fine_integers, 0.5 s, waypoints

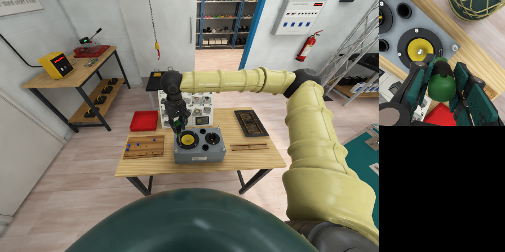R 550 13 318, 0 -1 -100, -38 93 -1, 31. Base. Head -5 48. Camera 129 -8 783, 67 -6 -74, -9 -100 0
54963,1337,31756,5999,-30820,138,3084,0,0,0,-873,8384

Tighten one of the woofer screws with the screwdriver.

55362,1302,31556,-9618,-29932,40,0,1,2,3,-862,8383
